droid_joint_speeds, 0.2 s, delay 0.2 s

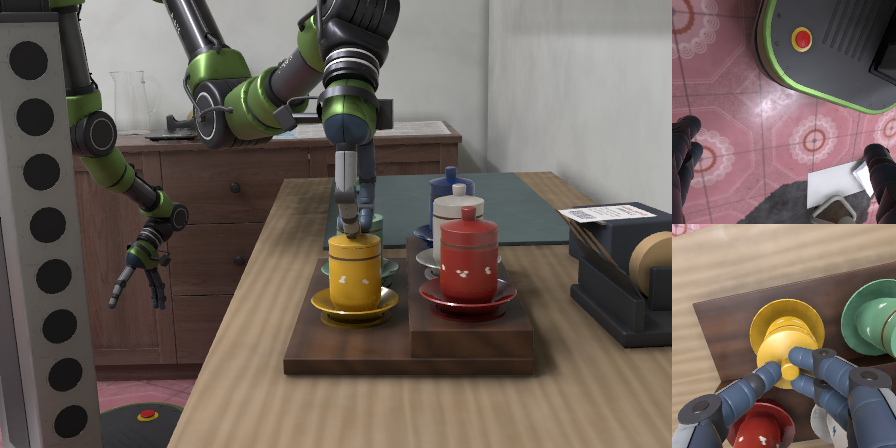R joints 96 35 85 -26 -88 -142, -35 -825 912, 0 0 -100, 77 64 0, 5, tips 0 -10 146, 12 12 146, -12 12 146. L joints 20 0 52 -4 -109 -6, 217 278 485, -28 -10 -95, -93 -23 30, 126, tips 0 75 145, 12 -74 147, -12 -74 147. Torso joints 549. Base. Camera -596 -1468 1114, 62 75 -23, 76 -65 -3

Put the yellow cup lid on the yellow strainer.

[0.00, 0.00, 0.00, 0.00, 0.00, 0.00, 0.92, 0.000, -0.012, 0.001, 0.000, 0.022, 0.000, 0.000, 0.022, 0.000, 0.00, 0.00, 0.00, 0.00, 0.00, 0.00, 0.00, 0.000, 0.000, 0.000, 0.000, 0.000, 0.000, 0.000, 0.000, 0.000, 0.000, 0.000, 0.000, 0.00]
